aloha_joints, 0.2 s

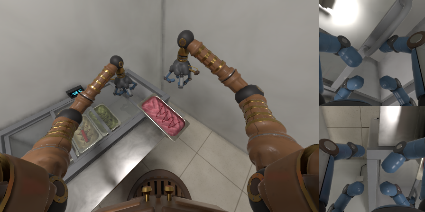R joints 33 74 -66 99 76 -116 -31, 701 -144 1058, 0 0 -100, 0 100 0, 46, tips 0 -31 177, 34 0 132, 0 34 132, -34 0 132. L joints 39 60 -65 88 56 -110 -108, 764 256 912, 2 0 -100, 80 59 2, 45, tips 0 31 173, 34 0 132, 0 -34 132, -34 0 132. Torso joints 305. Head -1 51. Camera 115 -2 1544, 63 -1 -78, -2 -100 0
[0.673, 1.048, -1.127, 1.533, 0.974, -1.915, -1.881, 0.23, 0.000, 0.031, 0.173, 0.034, 0.000, 0.132, 0.000, -0.034, 0.132, -0.034, 0.000, 0.132, 0.574, 1.288, -1.144, 1.721, 1.324, -2.019, -0.543, 0.24, 0.000, -0.031, 0.177, 0.034, 0.000, 0.132, 0.000, 0.034, 0.132, -0.034, 0.000, 0.132, 0.305, -0.020, 0.885]

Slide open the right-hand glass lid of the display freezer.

[0.831, 1.106, -1.263, 1.641, 1.103, -1.872, -1.837, 0.20, 0.000, 0.024, 0.169, 0.034, 0.000, 0.132, 0.000, -0.034, 0.132, -0.034, 0.000, 0.132, 0.573, 1.289, -1.144, 1.720, 1.324, -2.019, -0.543, 0.24, 0.000, -0.031, 0.177, 0.035, 0.000, 0.132, 0.000, 0.034, 0.132, -0.035, 0.000, 0.132, 0.305, -0.020, 0.885]
